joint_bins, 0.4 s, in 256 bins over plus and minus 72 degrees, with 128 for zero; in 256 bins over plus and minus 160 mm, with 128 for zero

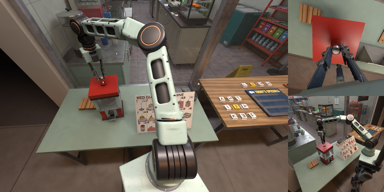R joints 20 55 70 69 -51 87 -149, 605 136 383, 0 0 -100, 19 -98 0, 28. Torso joints 430. Base. Camera -8 104 824, 60 -26 -75, -40 -92 0

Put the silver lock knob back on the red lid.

128 128 128 129 128 127 129 1 128 128 128 128
